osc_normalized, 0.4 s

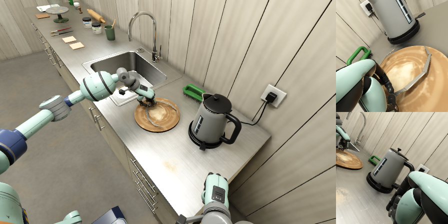R 586 -168 119, 30 23 -92, 80 46 38, 0, tips 21 44 81, 18 48 124, 6 44 74, -10 40 66. L 689 321 32, 4 -3 -100, -78 62 -4, 0, tips 17 -36 107, 19 -54 109, 6 -45 63, -11 -43 56. Camera 326 -222 697, 47 49 -73, 77 -64 6

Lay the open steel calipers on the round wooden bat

[0.000, 0.000, 0.000, 0.000, 0.000, 0.000, 1.00, 0.000, 0.000, 0.000, 0.000, 0.000, 0.000, 0.000, 0.000, 0.000, 0.000, 0.000, 0.000, -0.002, 0.004, -0.055, 0.063, 0.075, -0.003, 0.99, 0.000, 0.000, 0.000, 0.000, 0.000, 0.000, 0.000, 0.000, 0.000, 0.000, 0.000, 0.000]
